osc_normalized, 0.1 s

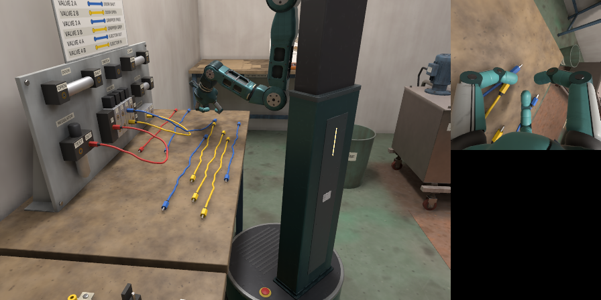R 421 55 873, 35 -57 -75, -54 -77 33, 32, tips 0 -24 136, 21 12 136, -21 12 137. Base. Camera -690 864 1290, 71 -56 -42, -62 -78 -2

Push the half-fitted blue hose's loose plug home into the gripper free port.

[-0.001, 0.000, -0.057, 0.000, 0.000, 0.000, 0.57, 0.000, 0.000, 0.000, 0.000, 0.000, 0.000, 0.000, 0.000, 0.000, 0.000, 0.000, 0.000]
